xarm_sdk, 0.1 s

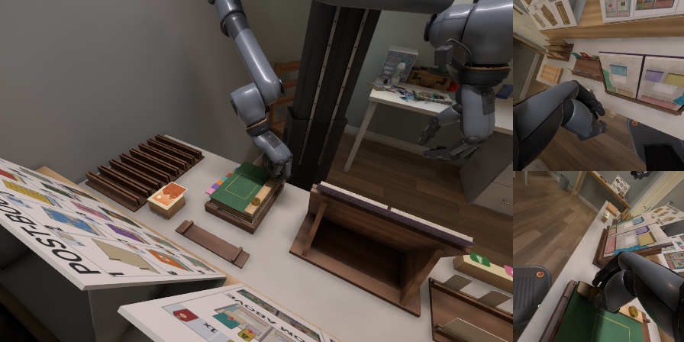R 175 -202 82, 0 0 -100, 67 75 0, 17, tips 17 29 124, 25 62 124, 6 64 125, -14 43 56. L 306 86 271, -43 -9 -90, -83 -34 44, 10, tips 17 -33 124, 25 -60 124, 6 -61 125, -14 -61 121. Base. Camera 677 -337 513, -76 12 -64, 9 99 8
right.set_servo_cartesian([175.0, -202.2, 82.0, -179.9, 0.0, 138.2])
right.set_gripper_position(147)
right.move_thumb(16.6, 29.5, 123.7)
right.move_index(24.8, 61.6, 124.4)
right.move_middle(5.6, 63.6, 124.9)
right.move_ring(-13.5, 42.7, 56.5)
left.set_servo_cartesian([305.8, 86.3, 271.3, 154.1, 4.5, -69.7])
left.set_gripper_position(91)
left.move_thumb(16.6, -33.3, 123.8)
left.move_index(24.7, -59.8, 124.4)
left.move_middle(5.6, -60.6, 124.8)
left.move_ring(-13.8, -61.0, 121.2)
base.move(0.0, 0.0, 0.0)

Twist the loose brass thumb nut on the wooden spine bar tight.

right.set_servo_cartesian([175.0, -202.2, 81.9, -180.4, -0.1, 160.7])
right.set_gripper_position(178)
right.move_thumb(16.6, 27.5, 123.7)
right.move_index(24.8, 64.6, 124.4)
right.move_middle(5.6, 65.6, 124.9)
right.move_ring(-13.4, 42.5, 56.5)
left.set_servo_cartesian([306.5, 85.6, 271.1, 154.0, 4.6, -69.7])
left.set_gripper_position(93)
left.move_thumb(16.3, -33.4, 123.6)
left.move_index(24.3, -60.0, 124.4)
left.move_middle(5.6, -59.8, 124.1)
left.move_ring(-13.4, -60.9, 121.2)
base.move(0.0, -0.3, 0.0)
